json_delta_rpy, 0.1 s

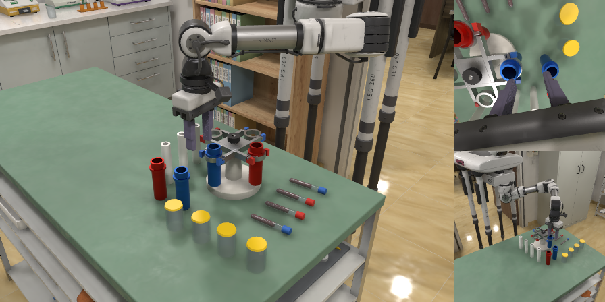R 770 -21 168, 0 0 -100, 100 0 0, 46. Base. Camera 1400 505 608, -71 -50 -50, -58 81 0

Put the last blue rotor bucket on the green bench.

{"arm": {"position": {"x": -8.7, "y": 3.8, "z": -3.4}}}
